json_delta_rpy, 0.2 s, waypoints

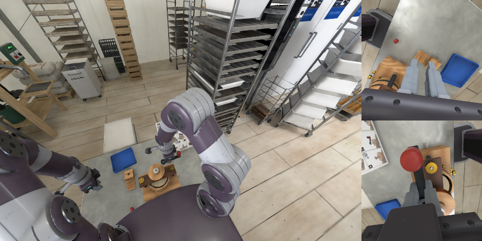R 326 -85 284, 1 -1 -100, -100 2 -1, 15. L 333 281 281, 0 0 -100, 94 34 0, 18. Base. Camera 16 -30 937, 63 -27 -73, -39 -92 0

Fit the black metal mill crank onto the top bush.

{"right": {"position": {"x": -17.4, "y": 36.6, "z": 30.4}, "rotation": {"roll": 0.6, "pitch": 0.7, "yaw": -0.2}, "grip": 0.00}, "left": {"position": {"x": -0.1, "y": 0.0, "z": 0.1}, "rotation": {"roll": 0.0, "pitch": -0.1, "yaw": 0.0}}}
